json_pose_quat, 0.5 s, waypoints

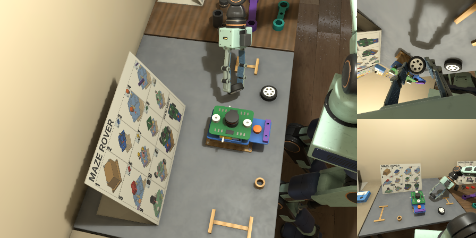R 387 12 80, -23 61 -76, -43 -76 -49, 55. Base. Camera 148 757 1140, 28 -44 -85, -90 -42 -8
{"arm": {"position": [0.387, 0.012, 0.080], "rotation": [0.299, -0.920, 0.177, 0.181], "gripper": 0.055}, "base": [0.000, 0.000, 0.000]}

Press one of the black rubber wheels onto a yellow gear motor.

{"arm": {"position": [0.384, 0.024, 0.079], "rotation": [0.315, -0.853, 0.323, 0.263], "gripper": 0.043}}
